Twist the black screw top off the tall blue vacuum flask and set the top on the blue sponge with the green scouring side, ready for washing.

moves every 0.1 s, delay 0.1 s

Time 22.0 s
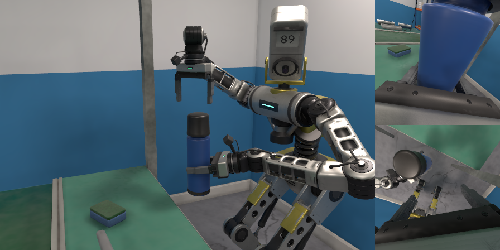C513 R509541506500600500414500550110e515511574 L504590482404518524524500597073e612575425

L494486448500491500500
L493486448499490500500
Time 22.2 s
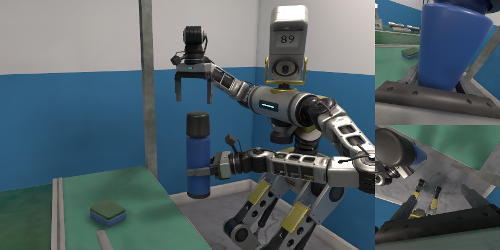C513 R508541506500600500414500550110e515511574 L503587471403518518518499598073e616571423

L492488449499490500500
L490490449500490500500
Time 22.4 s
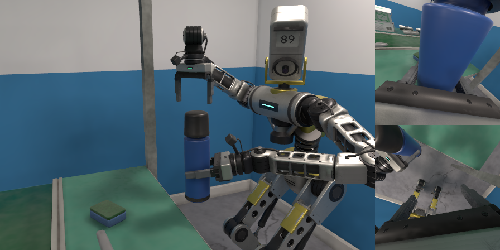C513 R508541506500600500414500550110e515511574 L502584460402518510511500599073e619567422

L488493448500489501500
L487496448500489501500
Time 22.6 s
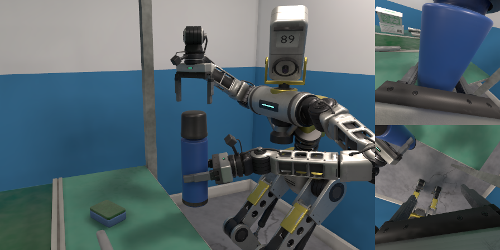C513 R508541506500600500414500550110e515511574 L499582449402518503503500600073e620565421

L487498450500489500500
L488501452500490500500
